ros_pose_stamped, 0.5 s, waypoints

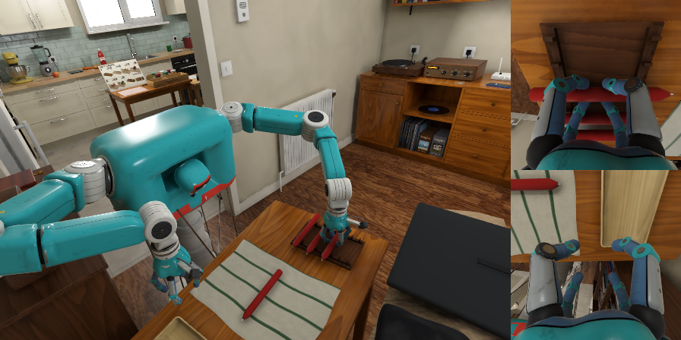R 354 -238 169, 0 0 -100, -66 -75 0, 63, tips 0 -38 123, 38 0 123, 0 38 123, -38 0 123. L 519 255 28, 1 0 -100, 76 -65 0, 29, tips 0 22 122, 22 0 122, 0 -21 122, -20 0 122. Base. Camera 837 -406 758, -61 60 -51, 74 67 -10
right_pose: {position: {x: 0.3536, y: -0.2380, z: 0.1689}, orientation: {x: 0.936, y: -0.351, z: 0.000, w: 0.001}}
right_gripper: {position: 0.0632}
right_thumb: {thumb_x: 0.0000, thumb_y: -0.0384, thumb_z: 0.1231}
right_index: {index_x: 0.0382, index_y: 0.0000, index_z: 0.1230}
right_middle: {middle_x: 0.0000, middle_y: 0.0382, middle_z: 0.1230}
right_ring: {ring_x: -0.0382, ring_y: 0.0000, ring_z: 0.1230}
left_pose: {position: {x: 0.5191, y: 0.2551, z: 0.0284}, orientation: {x: -0.907, y: -0.421, z: -0.004, w: 0.000}}
left_gripper: {position: 0.0290}
left_thumb: {thumb_x: 0.0000, thumb_y: 0.0218, thumb_z: 0.1224}
left_index: {index_x: 0.0216, index_y: 0.0000, index_z: 0.1219}
left_middle: {middle_x: 0.0000, middle_y: -0.0206, middle_z: 0.1218}
left_ring: {ring_x: -0.0202, ring_y: 0.0000, ring_z: 0.1217}
base: {forward: 0.0000, left: 0.0000, turn_left: 0.000}

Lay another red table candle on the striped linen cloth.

right_pose: {position: {x: 0.3535, y: -0.2380, z: 0.1689}, orientation: {x: 0.936, y: -0.352, z: 0.000, w: 0.001}}
right_gripper: {position: 0.0633}
right_thumb: {thumb_x: 0.0000, thumb_y: -0.0386, thumb_z: 0.1231}
right_index: {index_x: 0.0384, index_y: 0.0000, index_z: 0.1235}
right_middle: {middle_x: 0.0000, middle_y: 0.0384, middle_z: 0.1235}
right_ring: {ring_x: -0.0384, ring_y: 0.0000, ring_z: 0.1235}
left_pose: {position: {x: 0.5186, y: 0.2537, z: 0.0694}, orientation: {x: -0.907, y: -0.421, z: -0.004, w: 0.000}}
left_gripper: {position: 0.0135}
left_thumb: {thumb_x: 0.0000, thumb_y: 0.0148, thumb_z: 0.1196}
left_index: {index_x: 0.0102, index_y: 0.0000, index_z: 0.1179}
left_middle: {middle_x: 0.0000, middle_y: -0.0101, middle_z: 0.1178}
left_ring: {ring_x: -0.0108, ring_y: 0.0000, ring_z: 0.1177}
